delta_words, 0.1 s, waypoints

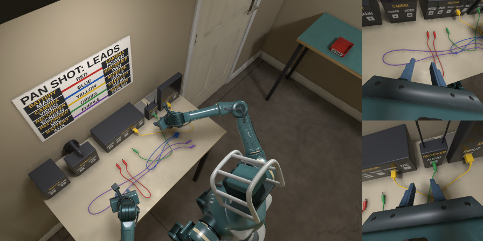R -2 1211 781, -47 78 41, 66 0 75, 38. L -144 1155 351, -23 79 57, 93 0 37, 38. Base. Camera 1316, 9 83 55, 99 -10 0

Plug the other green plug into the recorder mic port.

R left 43 down 6 near 55 cw 1 L left 1 down 1 tipright 1 B500500500
